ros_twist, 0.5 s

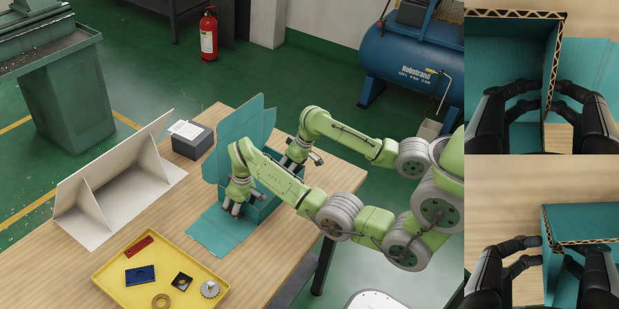R 562 -40 21, 25 4 -97, 1 100 5, 5, tips 18 -5 125, 18 16 129, -18 16 128, -18 -5 129. L 586 204 10, 3 0 -100, 2 100 0, 1, tips 18 11 130, 18 -6 130, -18 -8 131, -18 9 131. Base. Camera 74 871 1018, 47 -57 -67, -77 -63 0

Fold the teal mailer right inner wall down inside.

right_twist: {linear: {x: 0.000, y: 0.000, z: 0.000}, angular: {x: 0.00, y: 0.00, z: 0.00}}
right_gripper: {position: 0.000}
right_thumb: {thumb_x: 0.000, thumb_y: 0.002, thumb_z: -0.001}
right_index: {index_x: 0.000, index_y: 0.002, index_z: 0.002}
right_middle: {middle_x: 0.000, middle_y: -0.002, middle_z: -0.002}
right_ring: {ring_x: 0.000, ring_y: 0.002, ring_z: -0.001}
left_twist: {linear: {x: 0.000, y: 0.000, z: 0.000}, angular: {x: 0.00, y: 0.00, z: 0.00}}
left_gripper: {position: 0.021}
left_thumb: {thumb_x: 0.000, thumb_y: 0.016, thumb_z: 0.000}
left_index: {index_x: 0.000, index_y: -0.022, index_z: 0.000}
left_middle: {middle_x: 0.000, middle_y: -0.021, middle_z: 0.000}
left_ring: {ring_x: 0.000, ring_y: 0.018, ring_z: 0.000}
cmd_vel: {linear: {x: 0.000, y: 0.000}, angular: {z: 0.000}}
